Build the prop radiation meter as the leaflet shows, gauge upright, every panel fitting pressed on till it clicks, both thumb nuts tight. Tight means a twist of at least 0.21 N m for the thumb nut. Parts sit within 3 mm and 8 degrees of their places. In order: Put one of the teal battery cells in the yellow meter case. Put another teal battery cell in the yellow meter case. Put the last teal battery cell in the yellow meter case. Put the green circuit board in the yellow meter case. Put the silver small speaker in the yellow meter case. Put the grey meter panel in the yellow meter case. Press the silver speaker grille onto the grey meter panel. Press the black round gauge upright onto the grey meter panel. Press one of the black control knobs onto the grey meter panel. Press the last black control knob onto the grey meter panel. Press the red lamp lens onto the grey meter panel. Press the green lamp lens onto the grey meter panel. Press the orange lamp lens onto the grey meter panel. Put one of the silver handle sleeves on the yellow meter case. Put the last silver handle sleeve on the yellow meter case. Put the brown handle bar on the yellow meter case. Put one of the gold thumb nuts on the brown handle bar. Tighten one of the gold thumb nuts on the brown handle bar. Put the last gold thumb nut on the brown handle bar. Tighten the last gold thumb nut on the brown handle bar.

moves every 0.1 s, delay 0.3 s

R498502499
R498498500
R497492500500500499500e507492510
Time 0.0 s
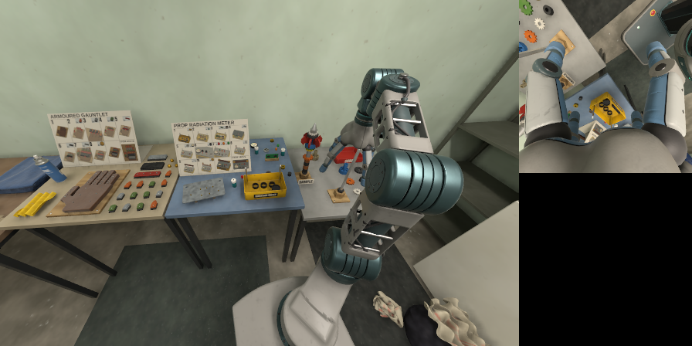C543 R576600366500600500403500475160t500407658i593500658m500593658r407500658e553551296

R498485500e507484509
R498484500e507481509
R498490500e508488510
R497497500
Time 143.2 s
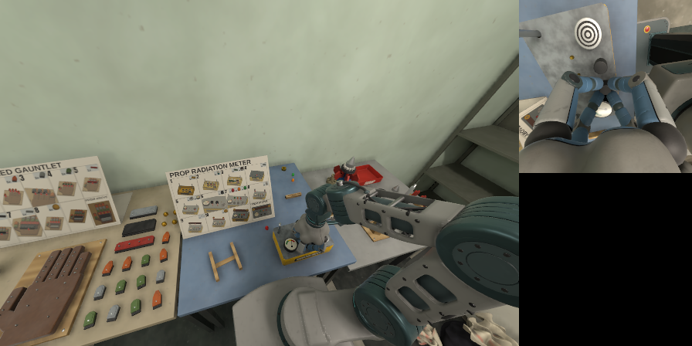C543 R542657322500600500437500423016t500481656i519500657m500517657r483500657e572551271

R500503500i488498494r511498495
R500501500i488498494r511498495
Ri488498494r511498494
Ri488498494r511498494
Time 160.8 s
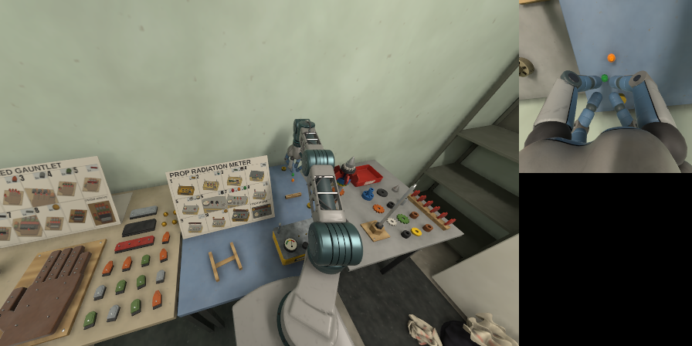C543 R550664439500600499420500560024t500478657i522500658m500522658r478500658e550599367

hold
hold
R501510500t500497500i503500500m500503500r497500500
R501516500
R502522500
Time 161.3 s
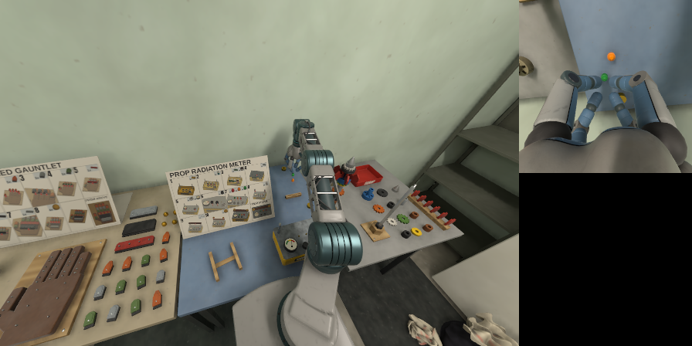C543 R550665439500600500420500560024t500478657i522500658m500522658r478500658e550598367

R502524501
R502523501e502510501
R500521500e502509500
R500517500
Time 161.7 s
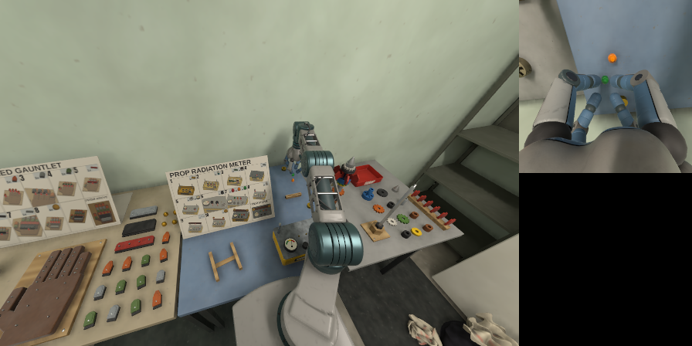C543 R550669439500600500420500560030t500476657i524500658m500524658r476500658e551600367

R500514500
hold
hold
Rt500505500i494500500m500495500r505500500
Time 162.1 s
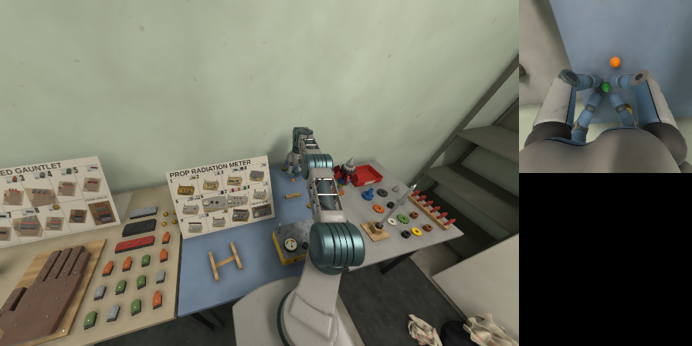C543 R551676439500600500420500560030t500476657i524500658m500525658r475500658e551604368

hold
Rt500505500m500495500r505500500
Rt500505500i494500500m500495500r506500500
Rt500505500i494500500m500495500r505500500
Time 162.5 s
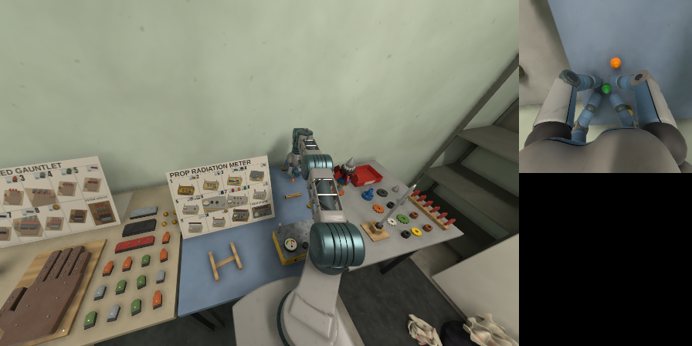C543 R551676439500600500420500560026t500478658i522500658m500523658r477500658e551604368

Rt500505500i494500500m500495500r505500500
Rt500505500i494500500m500495500r506500500
Rt500502499i496500498m500497498r504500498
R500508500t500505497i492500495m500492495r508500495
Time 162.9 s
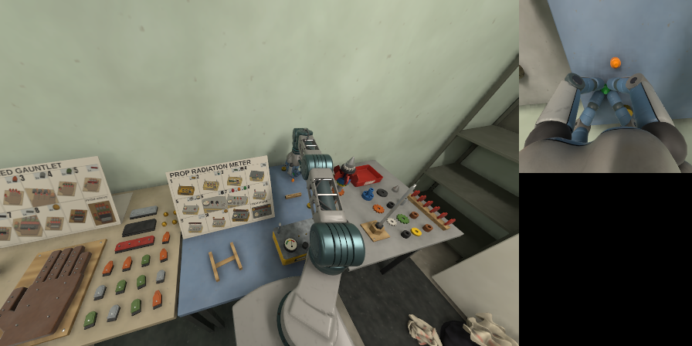C543 R551676439500600500420500560014t500484658i516500658m500517658r483500658e551604368

Rt500507495i488500493m500488493r512500493
Rm500489494r511500494
Rt500506497
R500502500m500490495
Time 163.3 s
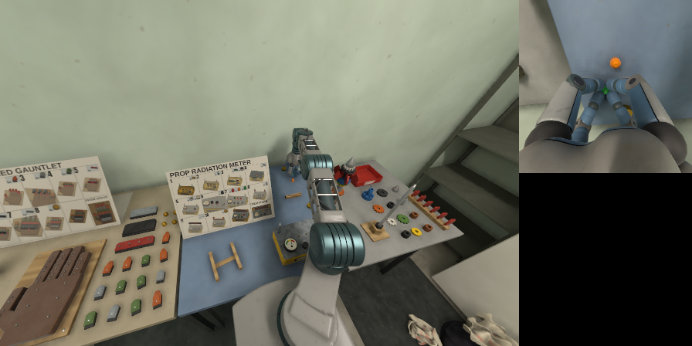C543 R551676439500600500420500560011t500485657i515500658m500516657r484500657e551604368

R500494499500501500500
R499484493500503500500
R497476483500507500500
R496475473500511500500
R494477462500514500500e510462465
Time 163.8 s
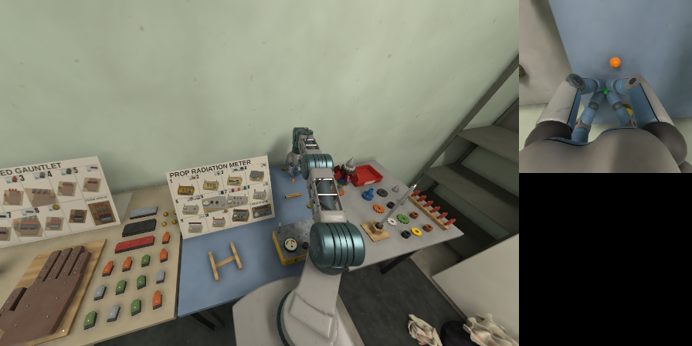C543 R551675439500600500421500561011t500486657i514500657m500515657r485500657e551603367

R493481453499515500500e511463458
R493485447499516500500
R493489445499516501500
R493493444499517501500
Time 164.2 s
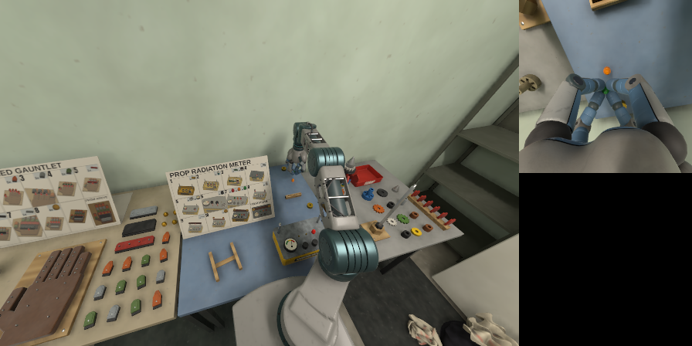C543 R549663429500600501430500572011t500486657i514500657m500515657r485500657e554589357

R494495445499517501500
R494496446499517500500
R494497446499517500500
R495499445498517501500
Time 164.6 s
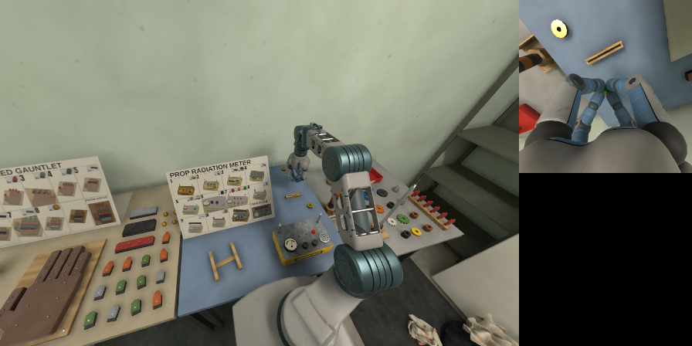C543 R546656406500600501449499586011t500486657i514500657m500515657r485500657e558574337

R496500444498517501500e509484456
R496502444499516501500e508485455
R495502444499516500500e507486454
R495502444499515500500
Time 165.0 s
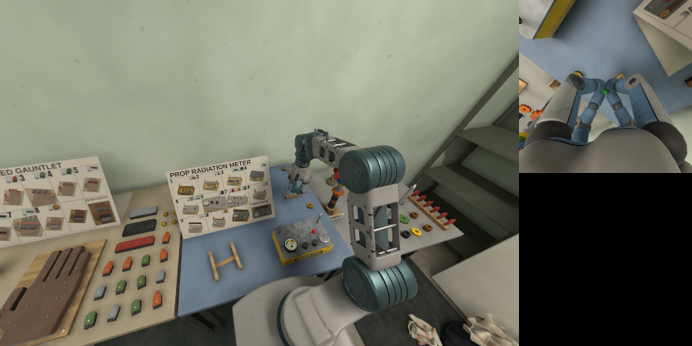C543 R544653386501600501469499595011t500486657i514500657m500515657r485500657e560563318

R495504444499515500500
R494506444498514501500
R494508449498511501500
R495508457499508500500
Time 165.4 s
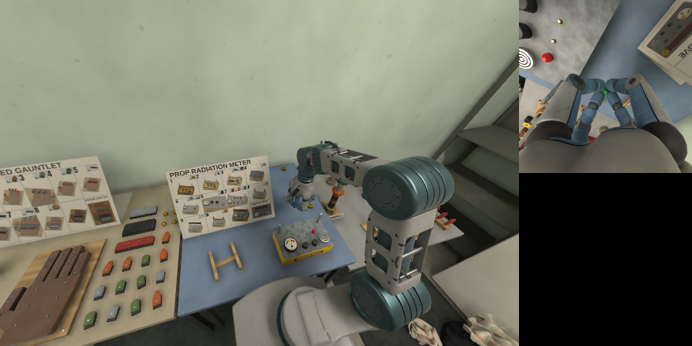C543 R542651360501600501494499600010t500486657i514500657m500515657r485500657e563556298

R496508466499505500500
R496508476
R498508486
hold
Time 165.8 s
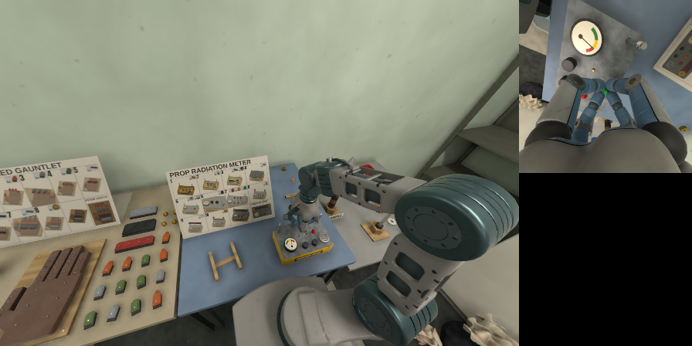C543 R540652341500600501510499600010t500486657i514500657m500515657r485500657e567553282

R500505499
hold
hold
hold
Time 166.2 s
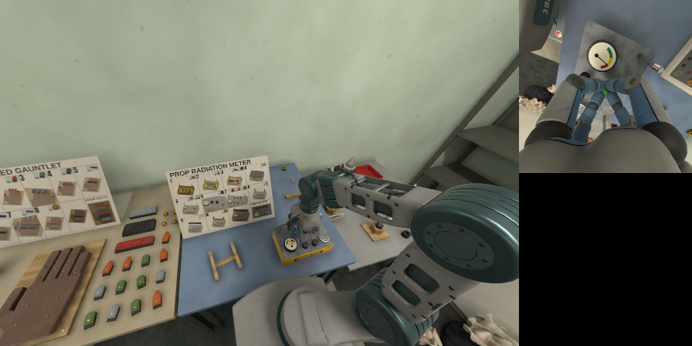C543 R539653332500600500513500599010t500486657i514500657m500515657r485500657e568552277

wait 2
R500509501
R500513502
R500515502
R500513501
R501512501
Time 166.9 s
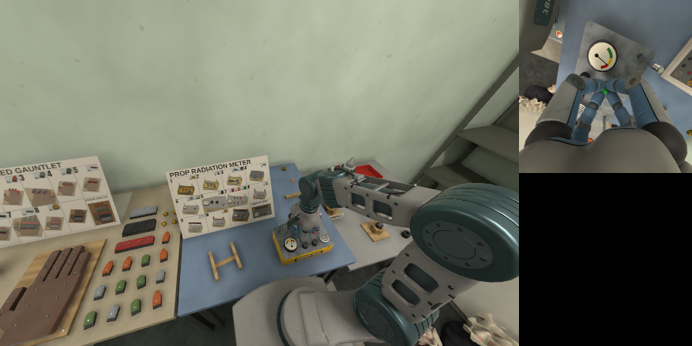C543 R539654332500600500513500599010t500486657i514500657m500515657r485500657e568552278

R500512501
R500511501
R500510500
R500509501
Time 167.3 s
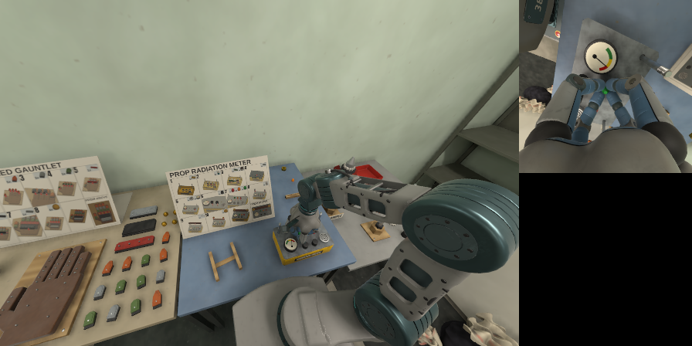C543 R539657333500600500513500599010t500486657i514500657m500515657r485500657e567553280

R500507501
R500504501
R500502501
R500502501
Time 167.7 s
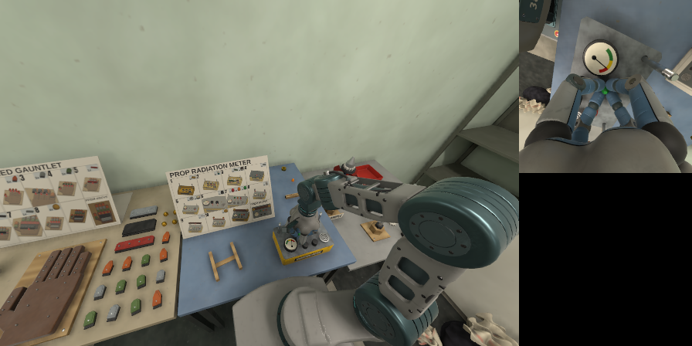C543 R539659333500600500513500599010t500486657i514500657m500515657r485500657e566553281

hold
hold
Rt500505498i490500495m500493497
Rt500503498i493500496m500495498r508500496
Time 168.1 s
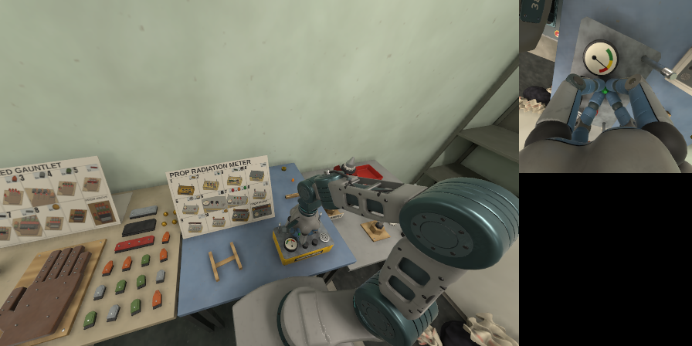C543 R539658333500600500513500599010t500486657i514500657m500515657r485500657e567553281

hold
Rt500504498i493500496m500495498r508500496
Rt500505498i491500496m500493497r510500496
Rr510500495
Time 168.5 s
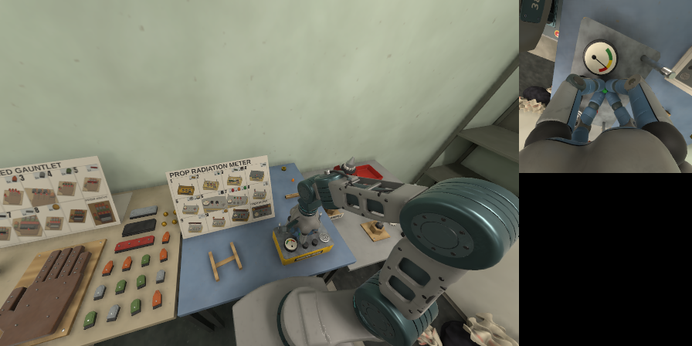C543 R539658333500600500513500599008t500486657i513500657m500513657r486500657e567553281

hold
Ri491500495
hold
R500507500
R500508500
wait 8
Ri492499496m499494497r510499495
Ri492499496m499494497r510499495
Ri492499496m499494497r510499495
R500505500i492499496m499494497r510499495
R500502500i492499496m499494497r510499495
Ri492499496m499494497r510499495
Ri492498496m499494497r510498495
Ri492498496m499494497r510498495
Rt500506498i492498496m499494497r510498495
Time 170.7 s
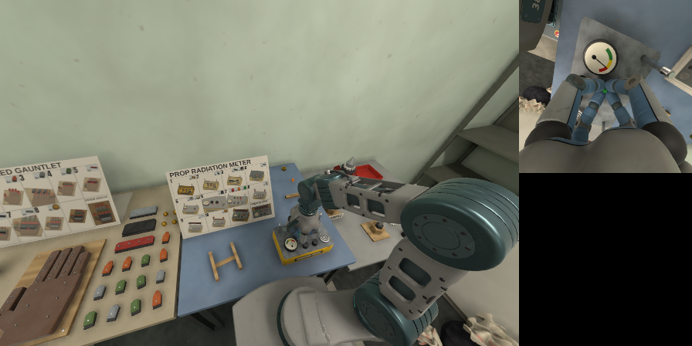C543 R539658333500600500513500599008t500486657i513500657m500513657r486500657e567553280

Ri492498496m499494497r510498495
Rt500505497i492498496m499494497r510498495
Rt500505497i492498496m499494497r510498495
Ri492498496m499493497r510498495
Ri492498495m499494496r510498494
Ri492498495m499494496r510498494
Ri492498496m499494497r510498495
R500505500i492498496m499494497r510498495
R500506501i492498496m499494497r510498495
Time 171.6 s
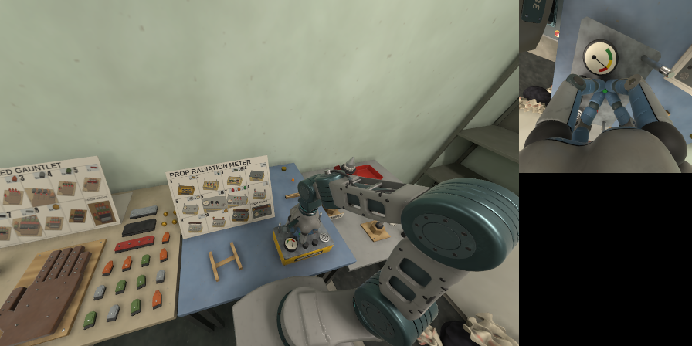C543 R539658333500600500513500599008t500487657i513500657m500513657r486500657e567553280

R500507501i492498496m499494497r510498495
Ri492498496m499494497r510498495
Ri492498496m499494497r510498495
Ri492498496m499494497r510498495
